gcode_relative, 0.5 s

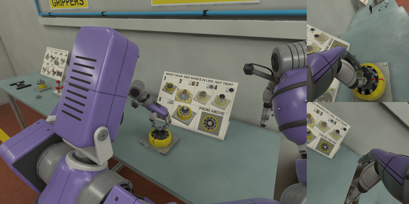R 527 -340 1170, 0 0 -100, 100 0 0, 96, tips 15 -12 123, 21 106 124, 4 106 125, -13 107 122. L 528 60 953, 1 0 -100, -53 85 0, 27, tips 22 -26 124, 24 -67 125, 5 -68 125, -10 -43 56. Base. Camera -48 -334 1463, 71 53 -47, 59 -81 -2

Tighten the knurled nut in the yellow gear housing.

T2 G91 G1 X0.3 Y0.1 Z3.4 A0.0 B0.0 C0.0 S39.1
T2 M100 (thumb) -5.1 5.0 0.0
T2 M100 (index) -0.3 -5.8 0.0
T2 M100 (middle) 1.1 -5.4 0.0
T2 M100 (ring) 0.0 1.5 7.4
